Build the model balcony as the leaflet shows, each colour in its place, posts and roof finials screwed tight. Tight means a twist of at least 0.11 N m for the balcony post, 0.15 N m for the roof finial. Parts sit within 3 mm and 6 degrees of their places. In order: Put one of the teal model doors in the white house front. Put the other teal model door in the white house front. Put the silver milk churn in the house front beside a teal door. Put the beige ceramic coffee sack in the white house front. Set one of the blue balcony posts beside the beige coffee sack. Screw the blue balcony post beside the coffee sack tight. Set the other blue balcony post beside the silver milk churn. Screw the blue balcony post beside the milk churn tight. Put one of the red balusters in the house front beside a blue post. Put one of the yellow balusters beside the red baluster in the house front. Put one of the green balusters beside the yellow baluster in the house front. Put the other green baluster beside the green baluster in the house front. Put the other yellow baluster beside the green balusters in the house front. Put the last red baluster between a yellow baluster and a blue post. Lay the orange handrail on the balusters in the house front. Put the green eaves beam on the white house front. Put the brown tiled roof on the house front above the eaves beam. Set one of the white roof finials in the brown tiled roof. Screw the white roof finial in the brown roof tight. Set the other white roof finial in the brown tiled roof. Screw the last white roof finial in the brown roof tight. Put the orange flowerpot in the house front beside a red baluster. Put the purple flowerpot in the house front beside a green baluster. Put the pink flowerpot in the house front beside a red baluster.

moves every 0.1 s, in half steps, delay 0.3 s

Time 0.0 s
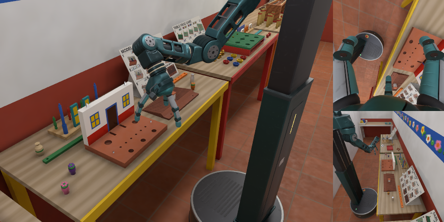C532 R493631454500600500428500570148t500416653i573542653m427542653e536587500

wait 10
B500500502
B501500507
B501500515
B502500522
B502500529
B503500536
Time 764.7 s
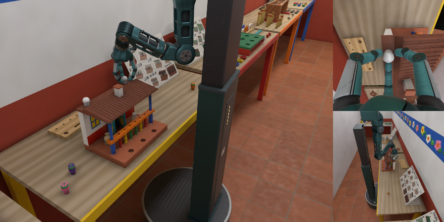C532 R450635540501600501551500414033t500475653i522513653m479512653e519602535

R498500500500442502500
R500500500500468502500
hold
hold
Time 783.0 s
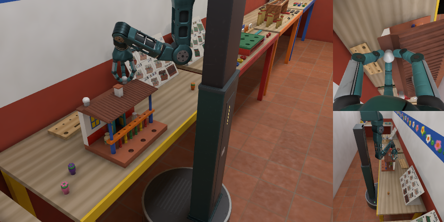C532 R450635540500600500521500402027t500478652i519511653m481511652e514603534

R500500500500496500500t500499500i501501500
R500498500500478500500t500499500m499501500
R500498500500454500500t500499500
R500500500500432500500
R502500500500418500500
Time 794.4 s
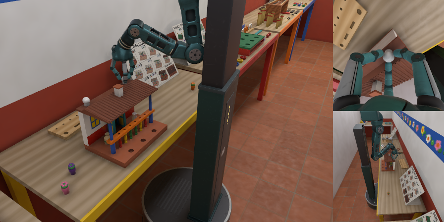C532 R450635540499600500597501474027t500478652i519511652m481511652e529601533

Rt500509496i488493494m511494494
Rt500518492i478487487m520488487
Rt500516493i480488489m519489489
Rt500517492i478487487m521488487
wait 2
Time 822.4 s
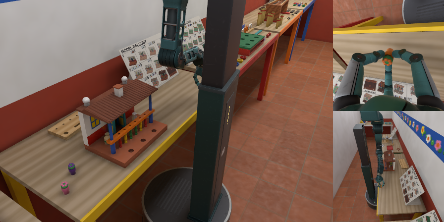C532 R551673595501597524407510464023t500481652i516509652m481511652e503601518

R511492465498508498500m506496497
R506494477498504498500m506496497
R501498488m506496497
hold
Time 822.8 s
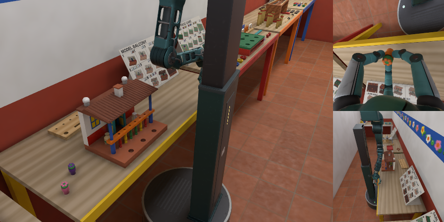C532 R556670581504598521404510473023t500481652i516509652m481511652e495599515

hold
hold
B497500500
B487500500
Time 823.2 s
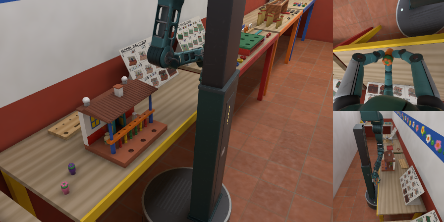C532 R556670577505598520404511475023t500481652i516509652m481511652e493598514

R502500500 B473500498
B461501492
B451501489
B443501491
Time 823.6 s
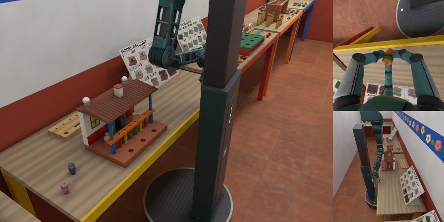C532 R558670577506598520404511473023t500481652i516509652m481511652e495598513

B440502492
B440502493
B443502496
B451502497
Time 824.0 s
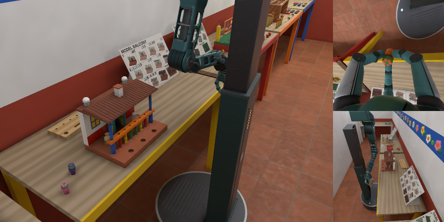C532 R579670566505598520404510474023t500481652i516509652m481511652e514598503

B460502498
B473502500
B487502502
B497502505
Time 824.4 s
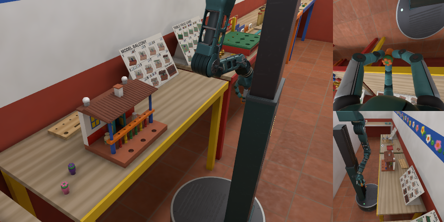C532 R601670554505598520404510475023t500481652i516509652m481511652e535598493

B501502511
B501502519
B500502527
B500502534
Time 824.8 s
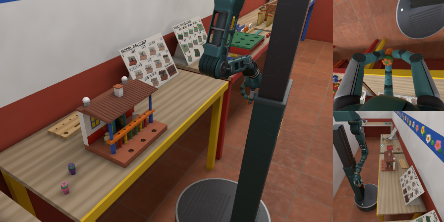C532 R605670552505598520404510475023t500481652i516509652m481511652e542598489

B500502541
B500502548
B500502554
B500502560
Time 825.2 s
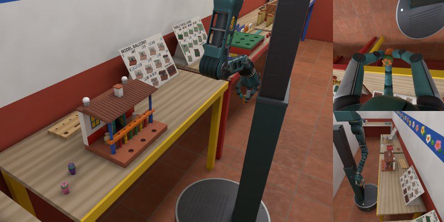C532 R601670554504598521406511468023t500481652i516509652m481511652e542598487

B500502565
B499502571
R500500500 B499502574
B499502578
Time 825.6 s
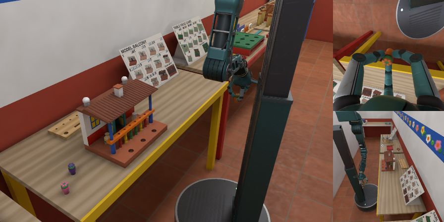C532 R590670558500598521413511451023t500481652i516509652m481511652e545598481

B500502580
B500502582
B499502582
B499502581
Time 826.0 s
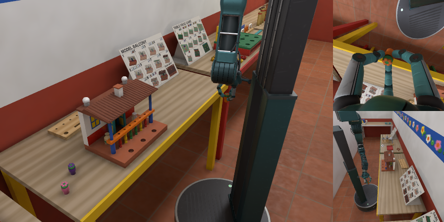C532 R579670559496598521425511435023t500481652i516509652m481511652e550598474

B499502582
B499502580
B499502578
B499502575
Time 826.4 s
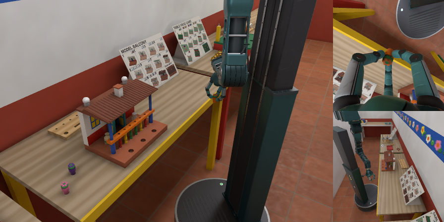C532 R561670557490598519446511417023t500481652i516509652m481511652e557598468

B498502570
B498502565
B498502561
B498503555
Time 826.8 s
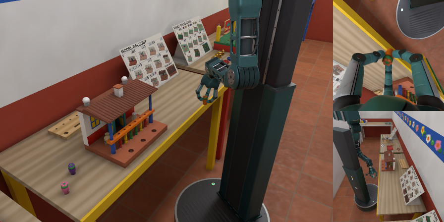C532 R549670553487598516464511407023t500481652i516509652m481511652e564598464

B498503548
B498503541
B498503533
B498503526
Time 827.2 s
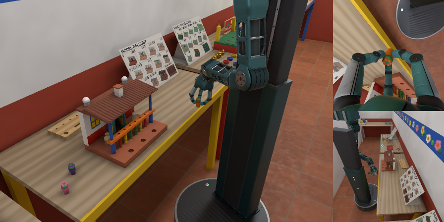C532 R539670546484598513484511402023t500481652i516509652m481511652e571598463

B498503518
R502498500 B498503510
B501503503
R500500502 B510503501
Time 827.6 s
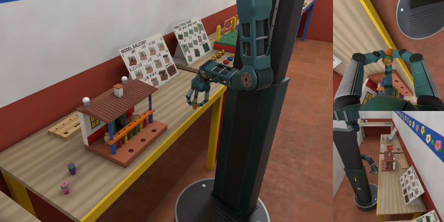C532 R535670542482598512493511401023t500481652i516509652m481511652e575598462

B523503497
Rm506495497 B536502489
Rm506495497 B547501484
Rm506495497 B555501485
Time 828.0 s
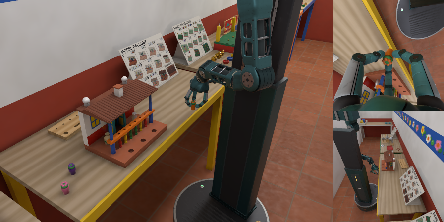C532 R533670540482598511496510401023t500481652i516509652m481511652e575598461

Rm506495497 B559500487
Rm506495497 B561499487
Rm506495497 B560499488
Rm506495497 B556499490
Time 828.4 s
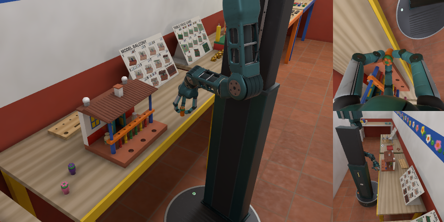C532 R516670523482598511497511401023t500481652i516509652m481511652e562598447

Rm506495497 B548499491
Rm506495497 B538498492
Rm506495497 B526498493
Rm506495497 B513498495
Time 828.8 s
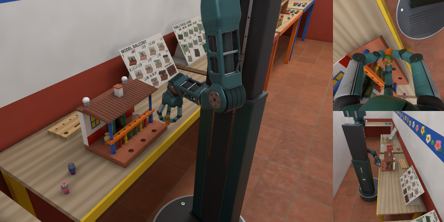C532 R499670505482598511496511401023t500481652i516509652m481511652e543598428

Rm506495497
Rm506495497
Rm506495497
Rm506495497
